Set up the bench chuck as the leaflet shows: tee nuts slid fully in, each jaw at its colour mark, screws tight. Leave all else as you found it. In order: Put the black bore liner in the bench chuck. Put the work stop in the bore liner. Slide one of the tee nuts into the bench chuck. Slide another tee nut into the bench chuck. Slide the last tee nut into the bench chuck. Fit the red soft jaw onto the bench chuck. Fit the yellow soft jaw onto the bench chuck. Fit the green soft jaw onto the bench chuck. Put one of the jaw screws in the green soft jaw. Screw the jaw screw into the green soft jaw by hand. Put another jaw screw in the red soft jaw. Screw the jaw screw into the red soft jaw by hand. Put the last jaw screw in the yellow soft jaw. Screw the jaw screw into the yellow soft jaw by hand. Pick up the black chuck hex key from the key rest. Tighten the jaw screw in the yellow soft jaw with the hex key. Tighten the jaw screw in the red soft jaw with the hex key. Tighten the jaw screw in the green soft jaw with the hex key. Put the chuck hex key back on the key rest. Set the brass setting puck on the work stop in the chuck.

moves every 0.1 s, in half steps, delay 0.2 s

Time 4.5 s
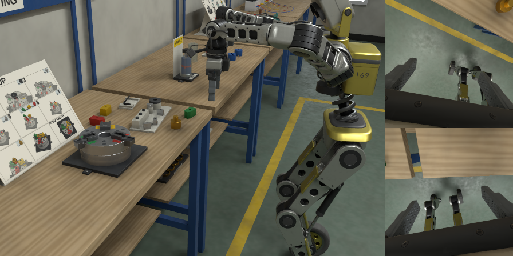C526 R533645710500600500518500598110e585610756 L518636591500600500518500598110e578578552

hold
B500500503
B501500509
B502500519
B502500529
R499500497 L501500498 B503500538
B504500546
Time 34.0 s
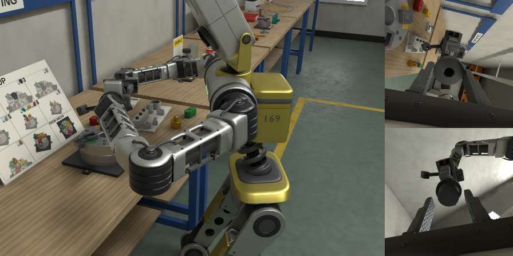C526 R442624562507485401600500507054e490636665 L442623554493518598499402518051e477618435

R503550589563494506500 L491524518471504497500
R503556596572494507500 L486536524458506498500
R504558599577496508500 L481544525448506499500
R501558602577496508500 L478548526443506498500
R500554604575494510500 L478546526442506500500
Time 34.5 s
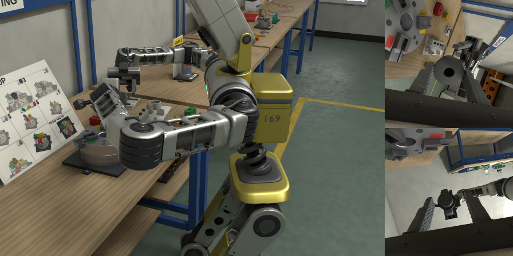C526 R442636585510536407599500511054e499624671 L439629559497543590499410543051e472608441

R502552605574494511500 L479546524442506500500
R505550607570496511494 L479542524444506501500e473440609
R512546604559496508500 L479542524444508501500
R517542603548496508500 L478540522443508503500
R523540602537498506500 L478540522445506504500
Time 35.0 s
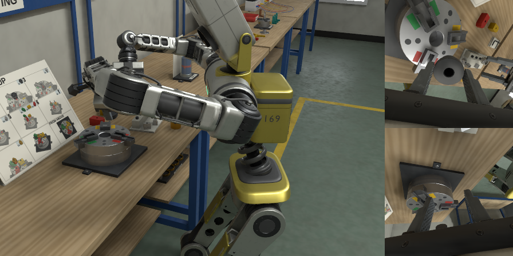C526 R443650614507586450599500514048e502618673 L433642565502584555502445584051e462589466

R527540603531498504500 L477538520446506505500
R530538602528498505500 L481538518452506504500
R530538602528500505500 L486536514462506503500e508514599
R530536599527500503500 L490532508476504503500
R527534595524500504500 L495522504489502502500
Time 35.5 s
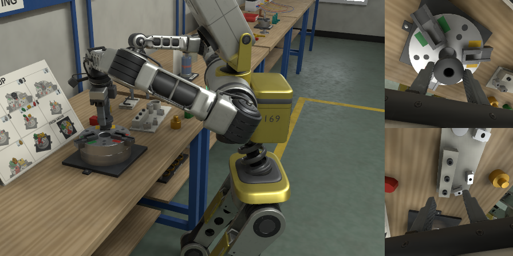C526 R450661642503598480599500516048e515615676 L428653571502600508509492599051e459586500

R522528582521500504500 L498512499
R516520562518500502500
R509510533511500502500
R504504512
hold
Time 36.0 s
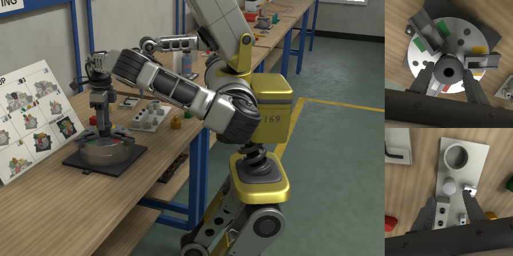C526 R456669663500600499599500516048e527611676 L427658571500600500510500599051e460588509

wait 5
L500496500
hold
hold
hold
L500500500
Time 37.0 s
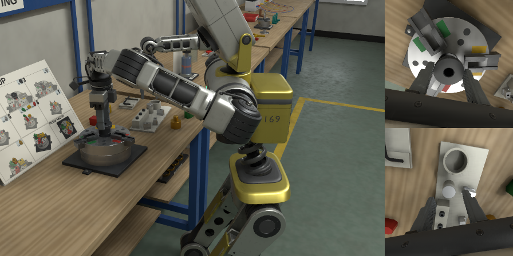C526 R457669664500600500599500516048e528611676 L427658571501600500510500599051e460588509

L500502500499500502500
L503508499
L503514499
L500518500
L500516500
L500510500
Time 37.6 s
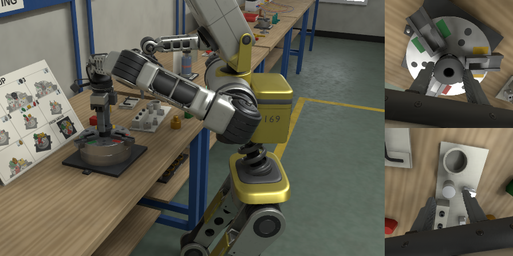C526 R457669664500600500599500516048e528611676 L427660571500600500510500599051e460589509

hold
hold
hold
L500498500500500500514
L500498500500500500510
hold
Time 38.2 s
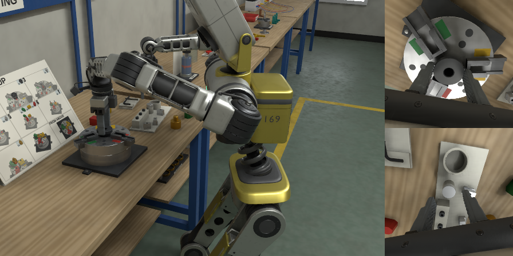C526 R456669664500600500599500516048e528611676 L427662571500600500510500599051e459590509

hold
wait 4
L500502500
hold
hold
hold
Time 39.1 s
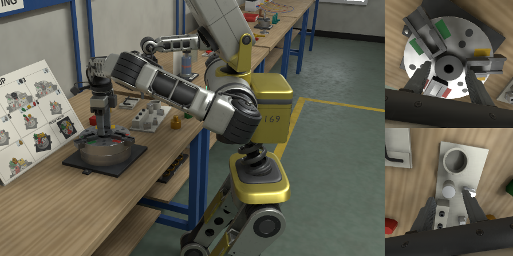C526 R457669664500600500599500516048e528611676 L427662571500600500510500599061e459590509

R498508499501500498490 L504488493
R499518497 L507474483
R499526497 L514468461e506462458
R501528498 L522470438
R500528500 L530474419
R500524500 L534482414
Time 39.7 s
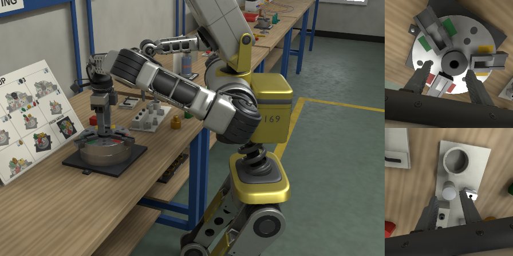C526 R456672664500600500599499516038e527611676 L428658567500600500511500599061e460586504

R500514500 L522490442e501498433
Le486532464
Le476554479
Re503506499 Le475560483
Le478562486
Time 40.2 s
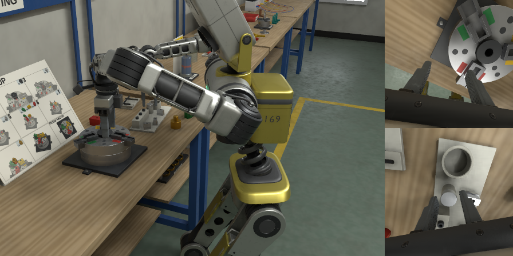C526 R456677663501600500599499516038e526611676 L434654551499600500511500599061e460583486

Le482560491
R502500501500500500462 L508498481e491548474
L522490442
R501498498 L533484411
L538482400
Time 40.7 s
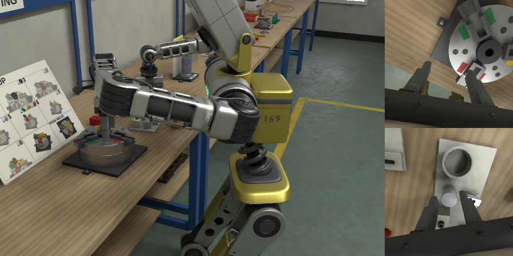C526 R456677664500600500599500516033e527612676 L435654550500600500510500599061e455598481

L540484401
L539484403
L537482402
L538482400e562496411
L540484401
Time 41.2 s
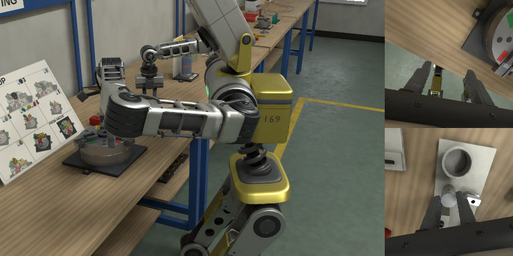C526 R456677664500600500599500516027e527612676 L444649525499600500510500599061e464598455

L540484401
L540484401
L538482400
L537482402
L539482403
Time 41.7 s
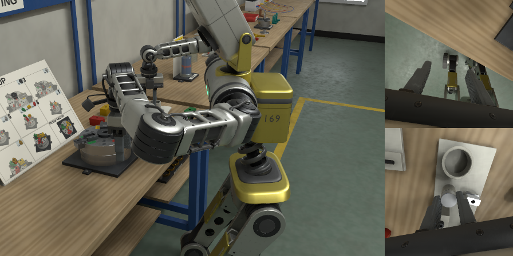C526 R456677664500600500599500516027e527612676 L454645498499600500510500599061e483600432

L539484403
L538484400
L538482400
L537482402
L531486417
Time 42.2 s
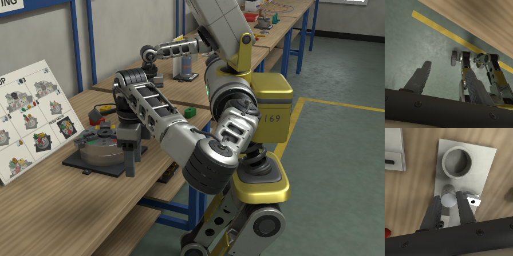C526 R456677664500600500599500516027e527612676 L464640472499600500510500599061e509607419

L521492447
L510494471
L506496480
L508496481
R500500500 L508498481
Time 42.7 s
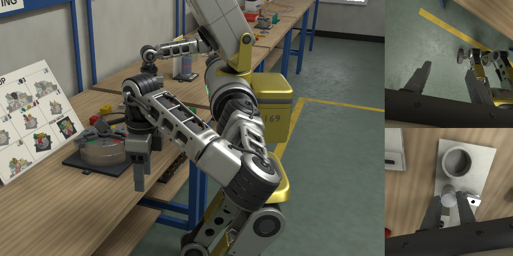C526 R456677664500600500599500516027e527612676 L471637454500600500510500599061e525613416

L506498480
L507496478e516502501
L507496478
L509496480
L511494469
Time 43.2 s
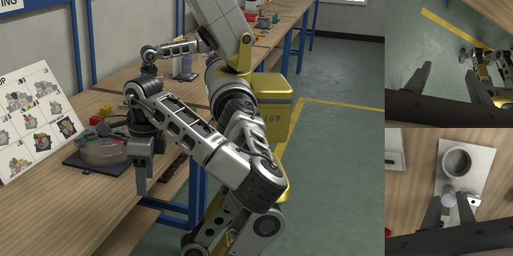C526 R456677664500600500599500516027e527612676 L473636448500600500510500599061e529614416

L517492456
Re501500498 L513496466e535484505
L504498486
hold
L500500500
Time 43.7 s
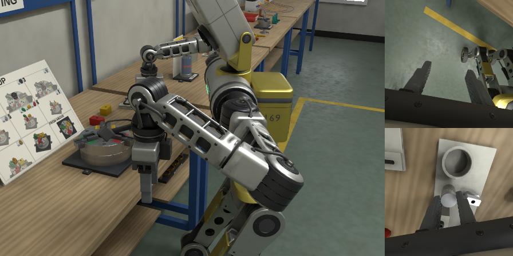C526 R457677664500600500599500516027e527611676 L476635440500600500510500599061e536612417

R500498500
R500488500
R500474500
R499456497
R497444491
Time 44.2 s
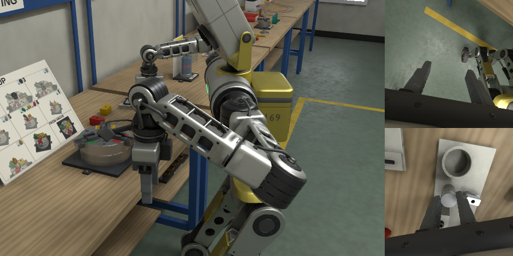C526 R456676664500600500599500516027e527611676 L476635440500600500510500599061e537612417

R491444470
R484454448
R477466427
R471476411
R469480402
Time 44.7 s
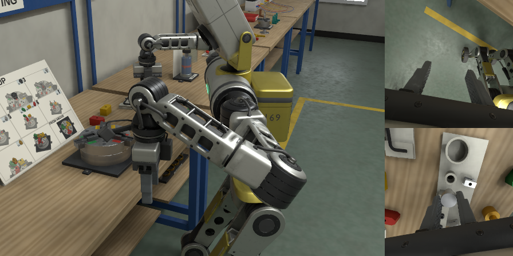C526 R455663657500600500599500516027e524612676 L476635440500600500510500599061e537612417

R468480401
R468482401
R468482401
R470482401
R470480401
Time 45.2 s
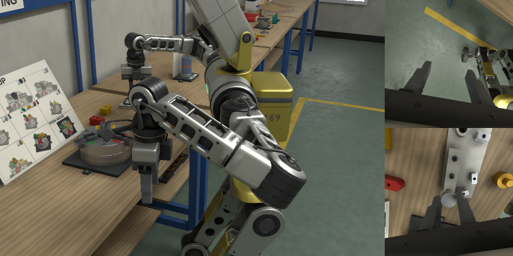C526 R446657632500600501599500516027e503617673 L476635440500600500510500599061e537612417

R468482401
R468484401e416488446
R469488400e423468443
R469490400e430468436 Le497504501
R469494400e436468433 Le503494502
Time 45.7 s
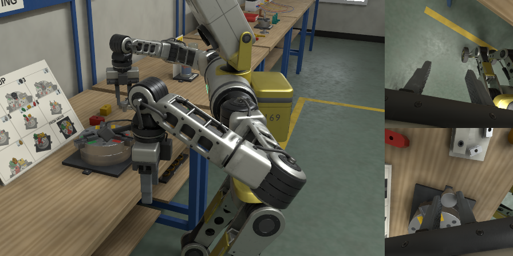C526 R438653605501600501599499516027e478618661 L476635440500600500510500599061e537612417

R469496402e441472427
R472502409e448484427 L500500500
R476510421
R482516447
R490518472
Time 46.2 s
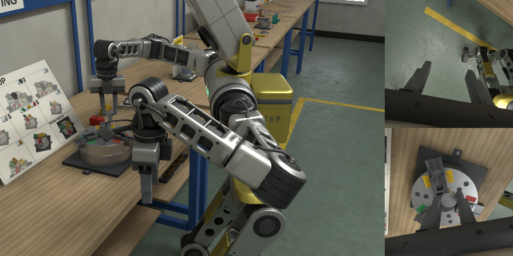C526 R429652579501600501599499516027e461611642 L476635440500600500510500599061e537612417

R495512489
hold
hold
R502502501
R503504502498498499500
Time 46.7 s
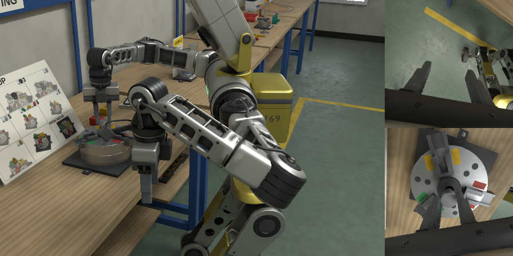C526 R427655571500600500599500516027e457612635 L476635440500600500510500599061e537612417

R502510501
R500516500
R500522500
R503524499
R500524500
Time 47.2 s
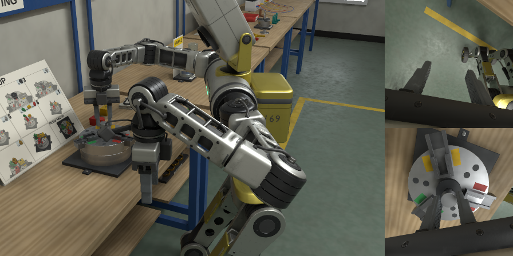C526 R427658571501600500599499517027e457613636 L476635440500600500510500599061e537612417

R500520500
R500512500
hold
hold
R500502500500500500514
R500502500500500500510
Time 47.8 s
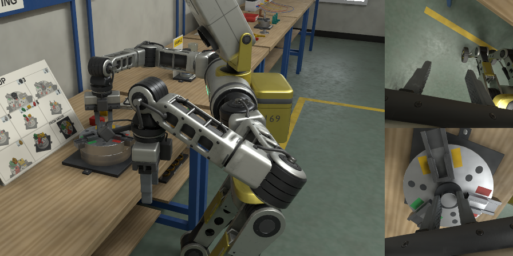C526 R427662571500600499599500517027e458616636 L476635440500600500510500599061e537611417

hold
hold
hold
hold
R502488504500504500500
R505476511500508500500
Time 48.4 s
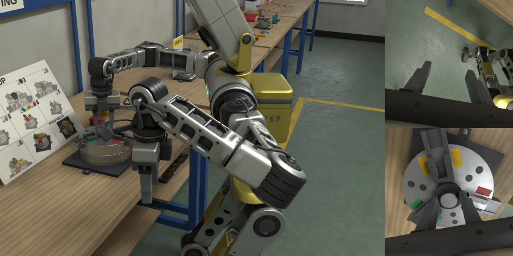C526 R427663571501600500599500517037e458616636 L476635440500600500510500599061e537612417

R515472527500522500500
R526476547500536500500
R538484566500550500500
R543494579500562500500
R547502584500566500500
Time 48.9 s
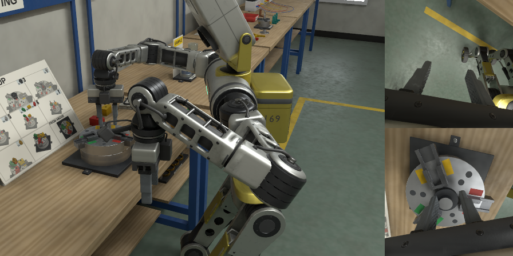C526 R430657577500600499600500501037e461614642 L476635440500600500510500599061e537612417

R547506584501566498497
R547514584501564498500
R546524582501564498500
R545534581500562500500
R541538578500560500500
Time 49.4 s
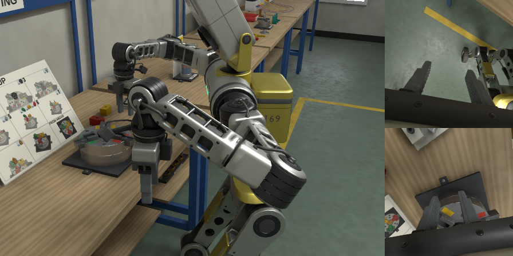C526 R443658599500600499583500445034e479615661 L476635440500600500510500599061e537612417

R542540577501558498500
R540540570501556498500
R531534557500546500500
R523526542500532500500
R513514521500516500500
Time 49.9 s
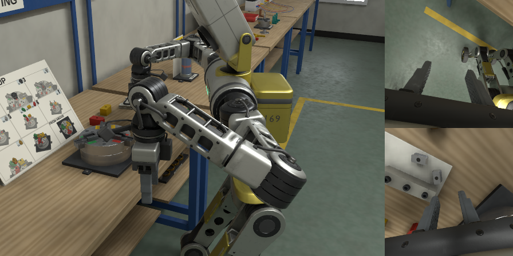C526 R454668620500600500541500409034e503617673 L476635440500600500510500599061e537612417

R504504508
hold
hold
R497512501501500498490
R496524499
